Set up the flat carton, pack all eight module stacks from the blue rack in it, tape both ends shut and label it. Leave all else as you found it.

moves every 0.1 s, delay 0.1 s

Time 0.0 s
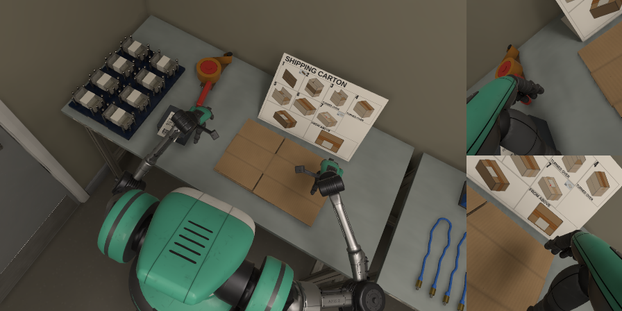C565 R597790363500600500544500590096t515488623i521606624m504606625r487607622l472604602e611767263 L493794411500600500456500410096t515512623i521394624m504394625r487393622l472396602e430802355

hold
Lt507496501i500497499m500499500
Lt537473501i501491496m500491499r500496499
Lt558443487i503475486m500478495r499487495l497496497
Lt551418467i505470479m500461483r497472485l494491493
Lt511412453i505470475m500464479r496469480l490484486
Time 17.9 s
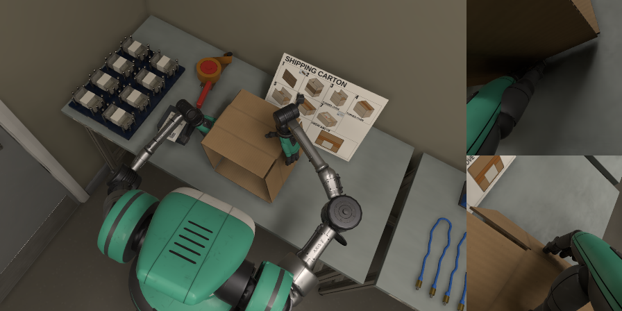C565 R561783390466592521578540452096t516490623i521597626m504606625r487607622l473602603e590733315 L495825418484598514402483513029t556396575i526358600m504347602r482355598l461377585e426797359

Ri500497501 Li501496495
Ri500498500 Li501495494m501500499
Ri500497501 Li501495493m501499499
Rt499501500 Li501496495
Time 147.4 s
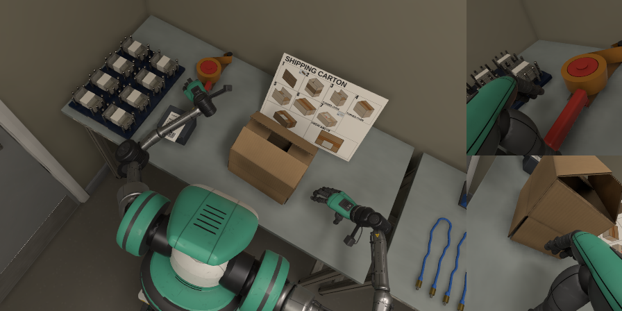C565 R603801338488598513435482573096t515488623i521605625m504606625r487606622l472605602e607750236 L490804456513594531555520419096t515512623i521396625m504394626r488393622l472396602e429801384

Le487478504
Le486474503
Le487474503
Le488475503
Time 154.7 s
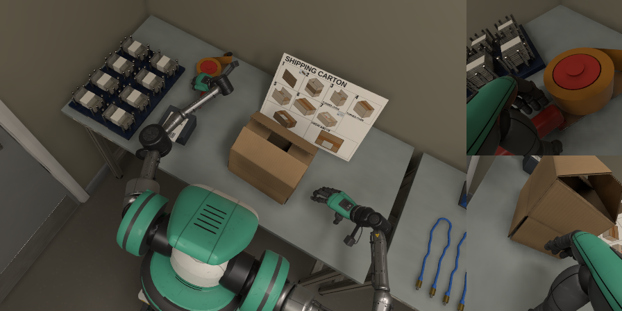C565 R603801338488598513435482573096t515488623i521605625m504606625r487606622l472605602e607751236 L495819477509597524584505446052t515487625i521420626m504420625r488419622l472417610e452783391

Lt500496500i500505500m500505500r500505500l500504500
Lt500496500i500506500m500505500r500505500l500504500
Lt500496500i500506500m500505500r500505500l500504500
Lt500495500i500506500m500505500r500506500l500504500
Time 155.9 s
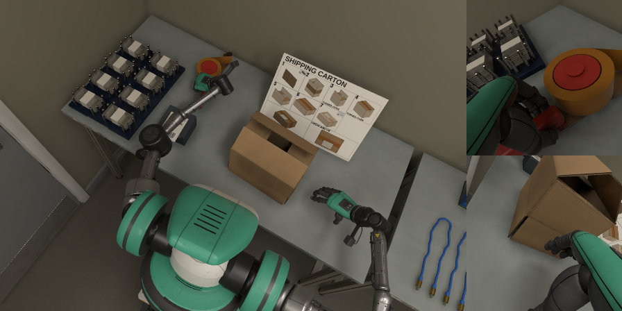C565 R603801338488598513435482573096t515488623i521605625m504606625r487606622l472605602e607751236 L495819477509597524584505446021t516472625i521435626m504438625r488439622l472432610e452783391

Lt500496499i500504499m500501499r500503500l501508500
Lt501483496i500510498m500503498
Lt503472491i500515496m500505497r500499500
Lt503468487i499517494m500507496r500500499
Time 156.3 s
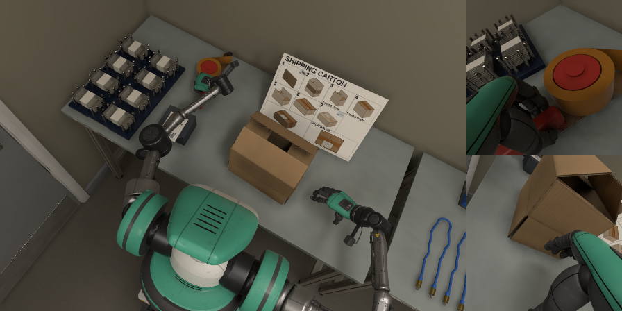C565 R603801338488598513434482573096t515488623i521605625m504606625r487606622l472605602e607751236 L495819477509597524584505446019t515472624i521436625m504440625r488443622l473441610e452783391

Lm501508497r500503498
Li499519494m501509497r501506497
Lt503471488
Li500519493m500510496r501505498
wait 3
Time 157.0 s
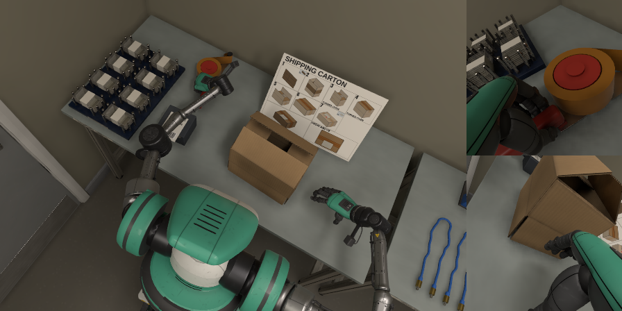C565 R603801338488598513434482573096t515488623i521605625m504606625r487606622l472605602e607751236 L495819477509597524584506446016t516469624i521437626m503440625r488443621l473442610e452783391

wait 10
Lt502470488r500503499
L500498499
L500495499
L500492498
L500490498
L499489498
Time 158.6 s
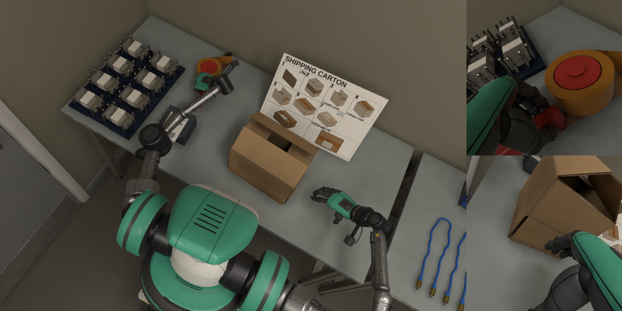C565 R603801338488598513435482574096t515488623i521605625m504606625r487606622l472605602e607751236 L495817476509597524584505446016t516469624i521436626m503440625r488443622l473442610e452783391

L499488498
L499488498
L500489498
L499491498
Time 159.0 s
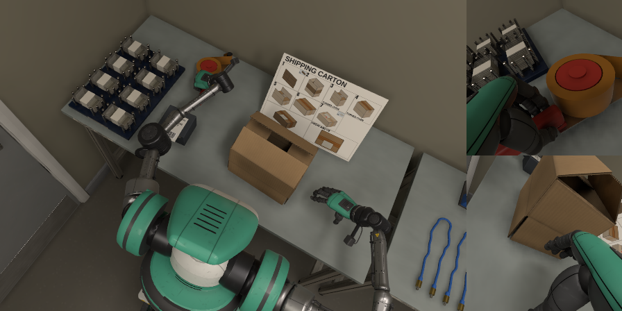C565 R603801338488598513435482574096t515488623i521605625m504606625r487606622l472605602e607751236 L495813476509597524584505446016t516469624i521436626m503440625r488443621l473442610e451781392

L499493498
L499495499
hold
hold
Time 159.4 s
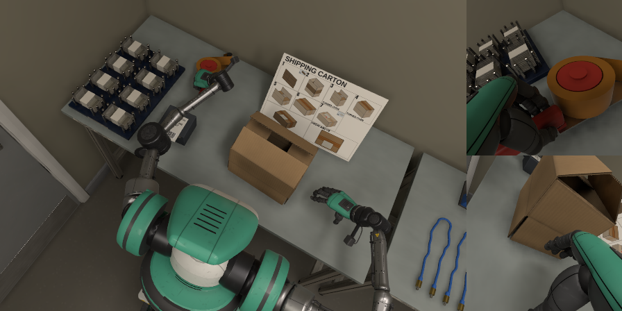C565 R603801338488598513435482574096t515488623i521605625m504606625r487606622l472605602e607751236 L495811475509597524584505446016t516469624i521436626m503440625r488443621l473442610e451781392

hold
hold
hold
L500497499
hold
Lt501470488i499520492m501509496
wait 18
Lt500471488i499521492r500502500
hold
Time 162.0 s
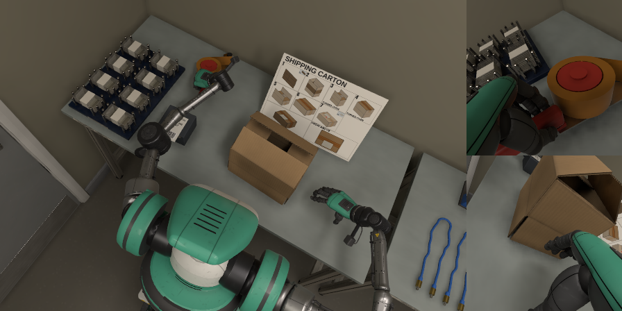C565 R603801338488598513435482574096t515488623i521605625m504606625r487606622l472605602e607751236 L495811475509597524584505446016t516469624i521436626m504440625r488443621l473442610e451780392

hold
hold
hold
Lr500504499
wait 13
L499496499503500499500
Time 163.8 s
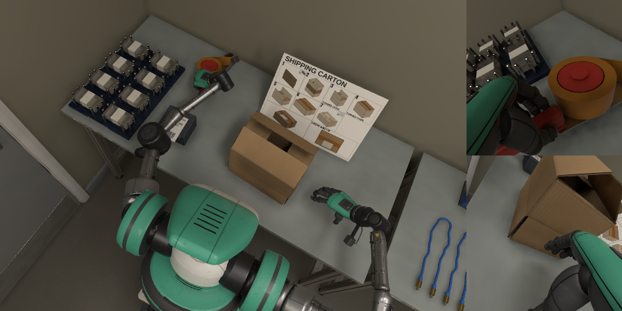C565 R603801338488598513435482574096t515488623i521605625m504606625r487606622l472605602e607751236 L495811475509597524584505446016t515470624i522437626m504440625r487443622l473442610e451780392

L499493499505500499500
L499490499506500499500e491497500
L500489498506500498500
L499487498507500497500
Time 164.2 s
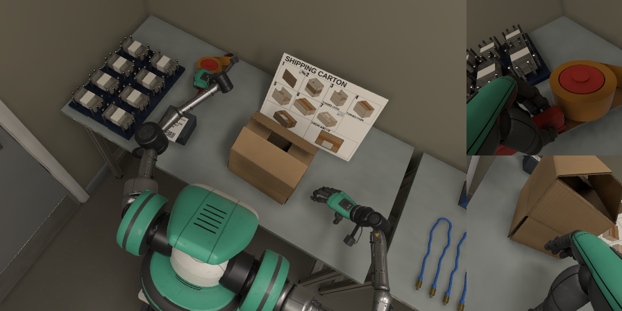C565 R603801338488598513434482573096t515488623i521605625m504606625r487606622l472605602e607751236 L495809476511595529584507447016t515470624i522437626m504440625r487443622l473442610e449780392

L500489498507500497500
L499488499507500498500
L500489499507500498500
L500489498507500497500
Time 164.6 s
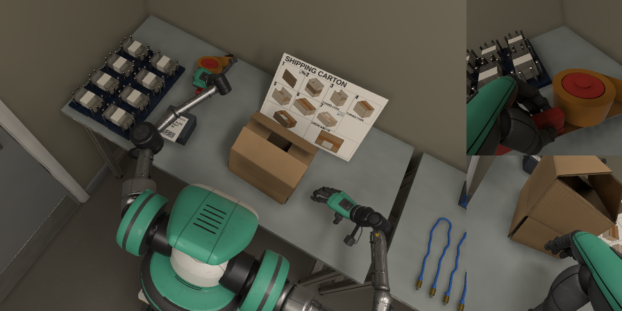C565 R603801338488598513435482574096t515488623i521605625m504606625r487606622l472605602e607750236 L495805475514592537585508447016t515470624i522437626m504440625r487443622l473442610e445780392

L499489498507500497500i498521491m501508497r501503499
L499490499506500498500
L499492499505500499500
L500495499
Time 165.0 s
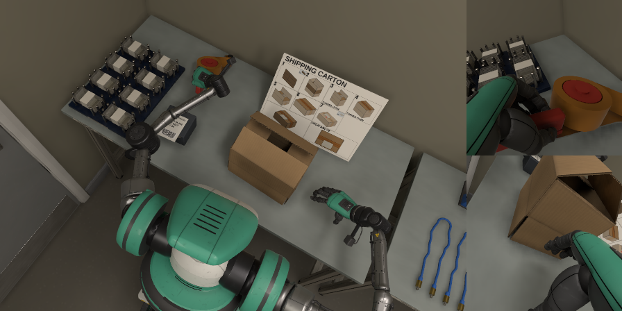C565 R603801338488598513434482574096t515488623i521605625m504606625r487606622l472605602e607750236 L495801475517588544585510448016t515470624i519437626m504440625r487444622l473442610e441781391

hold
hold
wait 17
Lt498491499i502505500m500506500r501507496l502506498
Lt499482496i502513496m500512494r501512494l504510497
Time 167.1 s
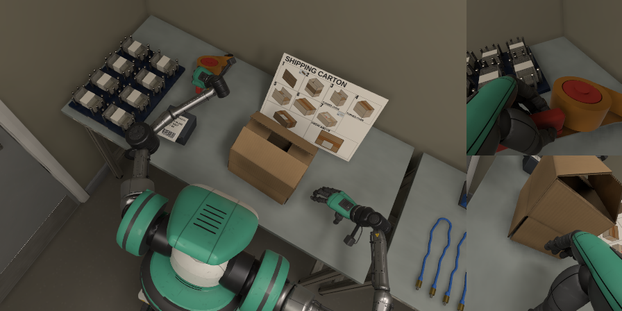C565 R603801338488598513434482574096t515488623i521605625m504606625r487606622l472605602e607750236 L495801475517588545585510448016t515470624i519437625m504440625r487444622l473442610e441781391

Lr501511495l504510496
Lt499479495m501510494r501507497l504509496
Li500510497m501507496r501505498l504509495
Lt499477495i500510496m501507496r501503499l504509495
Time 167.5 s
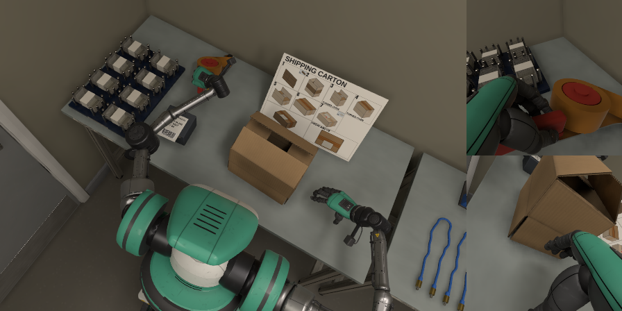C565 R603801338488598513435482574096t515488623i521605625m504606625r487606622l472605602e607750236 L495800475517587546585510448017t515474626i521439625m503444624r488449620l477452606e441781391

Lt498478495i500511496l504509495
Lt497479496r501503499
Li500512496m500507497r500503498l501506496
hold
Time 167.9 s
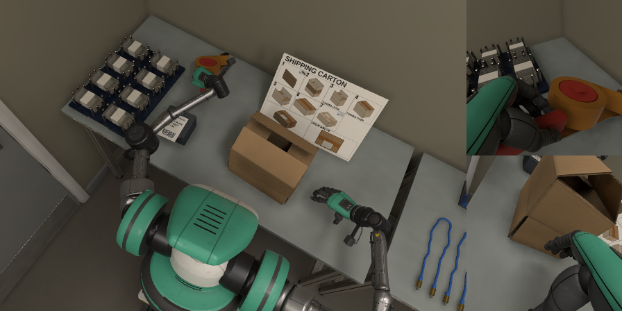C565 R603801338488598513435482574096t515488623i521605625m504606625r487606622l472605602e607750236 L495800475518587546585510448017t517475627i522440625m504445623r488450619l480456604e440781391

hold
hold
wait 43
L500496499
L499494499
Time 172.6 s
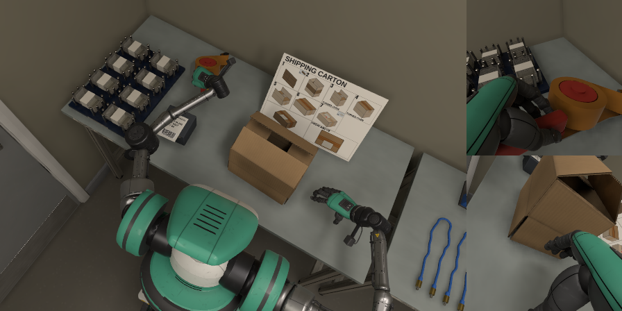C565 R603801338488598513434482574096t515488623i521605625m504606625r487606622l472605602e607750236 L495800475518587546585510448017t518476627i523441625m503447623r488452618l477459603e440781391

L499490498
L499488497
L499487497
L499488497
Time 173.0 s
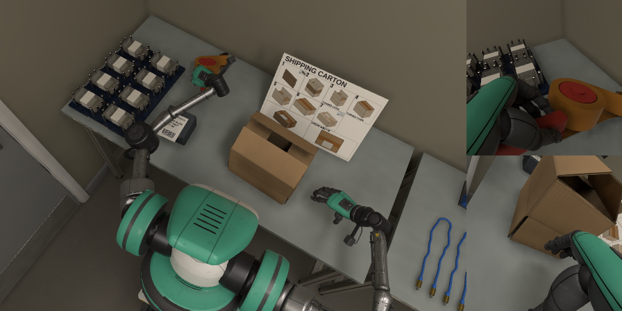C565 R603801338488598513434482574096t515488623i521605625m504606625r487606622l472605602e607750236 L495798475517587545585510448017t518476627i523440625m503447623r488452618l478459603e441780392

L499487497
L499487497
L499486497
L498487497
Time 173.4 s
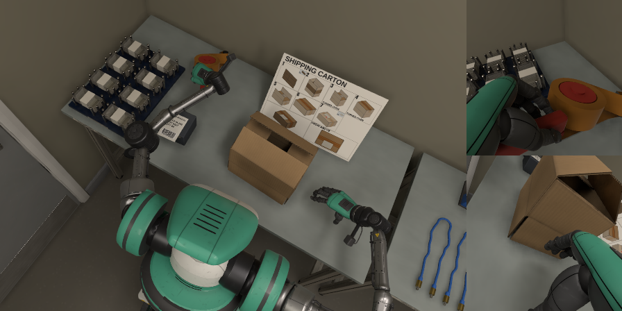C565 R603801338488598513434482574096t515488623i521605625m504606625r487606622l472605602e607750236 L494794474517588545585510448017t518476627i523440625m503447623r488452618l478459603e441778392

L498489497
L499492498e498494500
hold
hold
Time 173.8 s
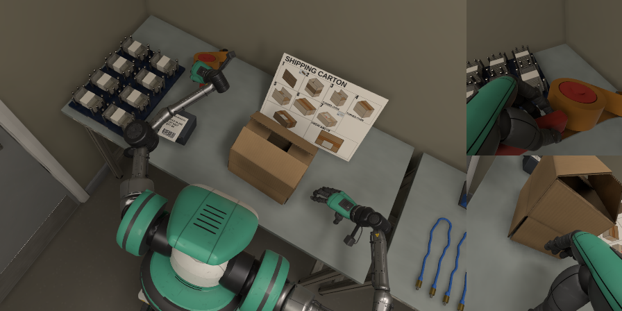C565 R603801338488598513434483574096t515488623i521605625m504606625r487606622l472605602e607750236 L494790473517588545585510448017t518476627i523440625m503447623r488452618l478459603e440776392

hold
L499498499
hold
hold
hold
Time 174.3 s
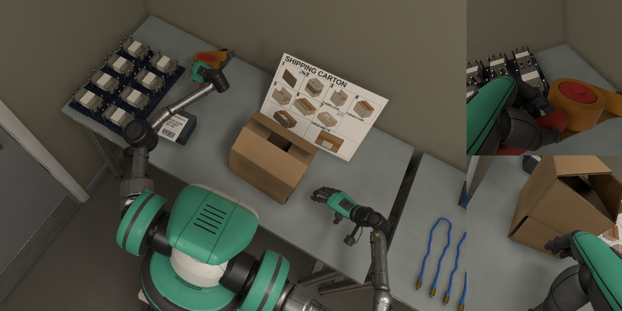C565 R603801338488598513434482574096t515488623i521605625m504606625r487606622l472605602e607750236 L494789473517588545585510448017t518476627i523440625m503447623r488452618l478459602e440776392

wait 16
B495497500
B486491500
B474484500
B465478500
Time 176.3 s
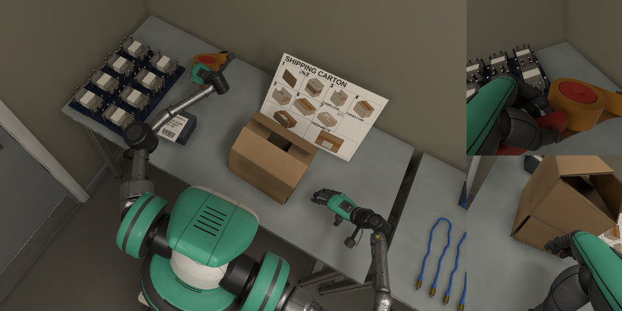C565 R604801335488599512434483574096t515488623i521605625m504607625r487606622l472605602e607750233 L494791470517588545585510448017t518476627i523440625m503447623r488452618l478459602e440776389

B458474500
B453471500
B451470500
B453470501
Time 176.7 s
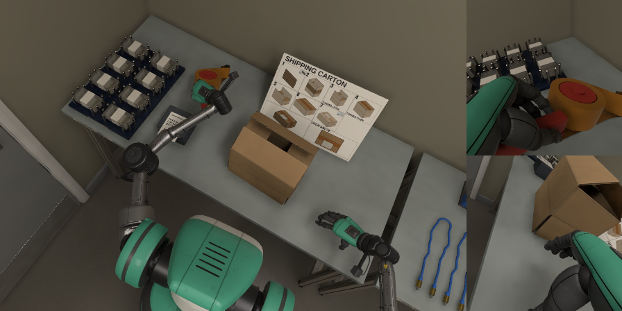C565 R606801313488598513435483574096t515488623i521605625m504606625r487606622l472605602e609750214 L496790448517588545585510448017t518476627i523440625m503447623r488452618l478459602e442776369

B458473500
B464477500
B473483500
B484490500
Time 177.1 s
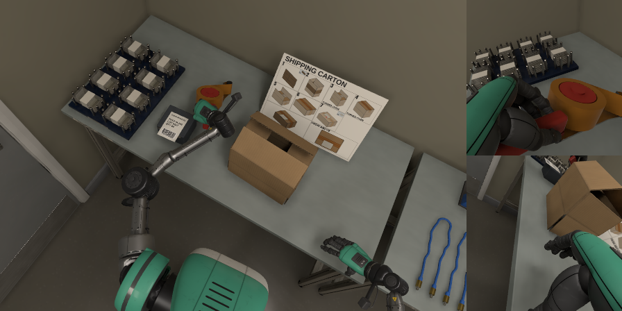C565 R608801294488598513435482573096t515488623i521605625m504606625r487606622l472605602e611750193 L498789430517587545585510448017t518476627i523441625m503447623r488452618l478459602e444776349

hold
hold
hold
hold
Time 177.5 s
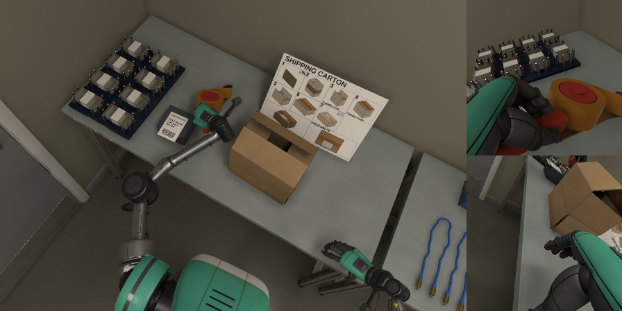C565 R608801291488598513435483574096t515488623i521605625m504606625r487606622l472605602e612750188 L498790426517588545585510448017t518476627i523440625m503447623r488452618l478459602e445776344

hold
hold
hold
hold
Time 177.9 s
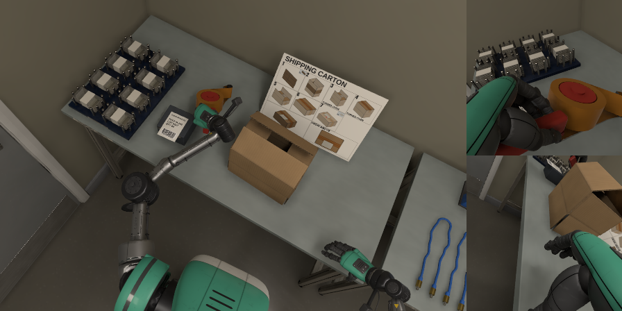C565 R608801290488598513435482574096t515488623i521605625m504606625r487606622l472605602e612750188 L499789425517588545585510448017t518476627i523440625m503447623r488452618l478459602e445776344

hold
hold
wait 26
R500498499 L500499499
R500495499e498492500 L500500499e500497499
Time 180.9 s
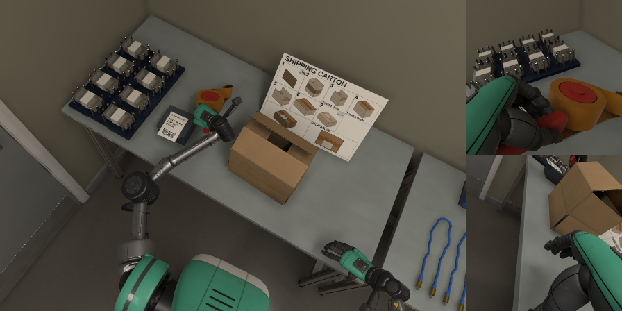C565 R608801290488598513434482574096t515488623i521605625m504606625r487606622l472605602e612750188 L498789426517588545585510448017t518476627i523440625m503447623r488452618l478459602e445776344

R500490499e498485500 Le500494497
R499487498e498481500 L499498499e500490495
R499484498501500500500e499480499 Le500488494
R500483499e500479500 Le500487493
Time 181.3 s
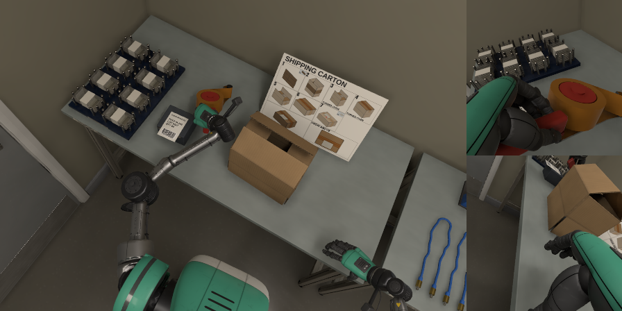C565 R608798290488598513434483573096t515488623i521605625m504607625r487606622l472605602e611745188 L498790426517588545585510448017t518476627i523440625m503447623r488452618l478459602e445774343

R500481499e500478500 Le501485493
R500480499e500478500 Le501484492
R500479499e500477500 Le502483492
R500479499e500477500 Le502483492
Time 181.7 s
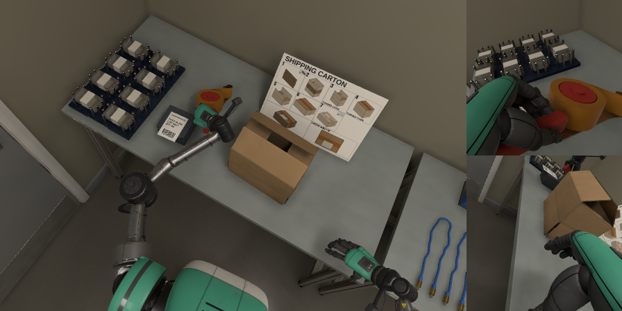C565 R608790290488598514434482573096t515488623i521605625m504606625r487606622l472605602e611736188 L499790426517588545585510448017t518476627i523440625m503447623r488452618l478459602e445768340

R500480499e500477501 Le503484492
R500481500e500478501 Le503485493
R500483500e499478501 L500497499e502485494
R500486500e499480502 Le502488495
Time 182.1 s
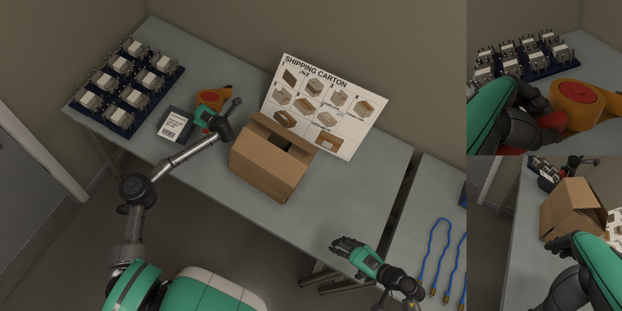C565 R608781290488598513434482573096t515488623i521605625m504607625r487606622l472605602e611727188 L498790426517588545585510448017t518476627i523440625m503447623r488452618l478459602e446761337

R500488500e499483502 L500497499e502490496
R500491500
R500495499e498489502 L499497499e500496499
R500498500499500500500
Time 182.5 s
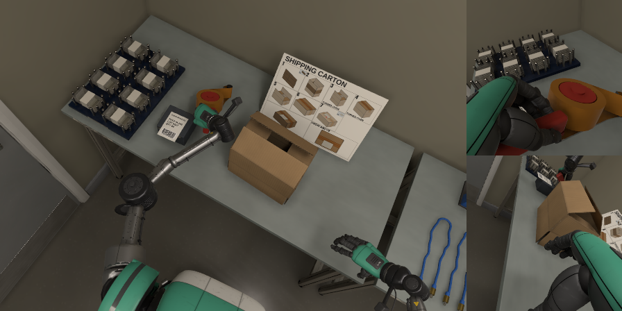C565 R608776290488598514435482573096t515488623i521605625m504607625r487606622l472605602e611720189 L499789426517588545585510448017t518476627i523440625m503447623r488452618l478459602e447756335

R500498500 L500495500
R500500499500500500500
hold
hold
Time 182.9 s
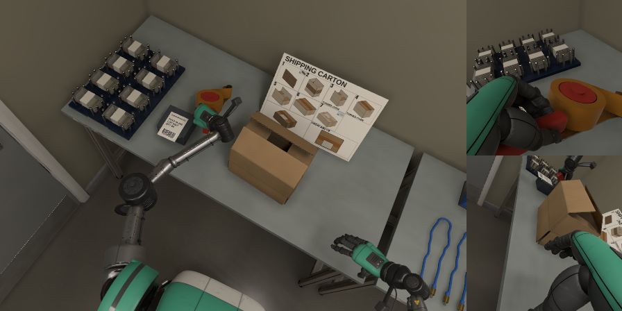C565 R608776291488598513435483574096t515488623i521605625m504606625r487606622l472605602e610718190 L498790426517588545585510448017t518476627i523440625m503447623r488452618l478459602e447756335

hold
hold
hold
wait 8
L501498494503502500500
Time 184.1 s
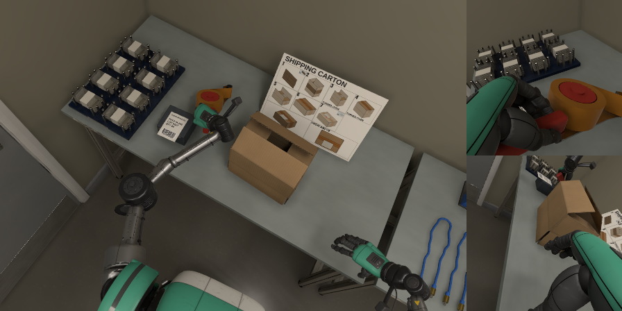C565 R608776290488598513435482574096t515488623i521605625m504606625r487606622l472605602e610718190 L498789426517588545585510448017t518476627i523440625m503447623r488452618l478459602e447756335

L502499488505504500500
L501501480506507499500
R499499499 L499502474507508499500
L497503470508509499500
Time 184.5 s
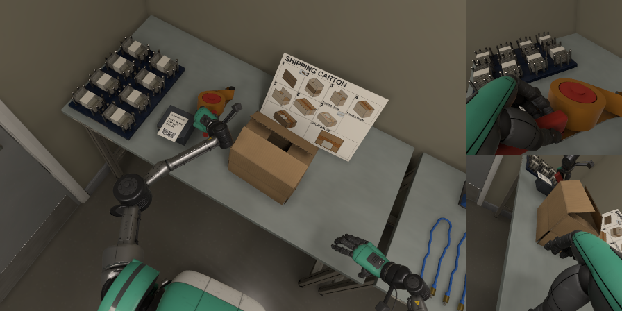C565 R608776291488598513435482574096t515488623i521605625m504606625r487606622l472605602e610718190 L499790422520585548582512444017t518476627i523440625m503447623r488452618l478459602e441758334

L495505469508509499500
L492507468508508499500
L490507467508508499500e465502488
L489508468507506498500
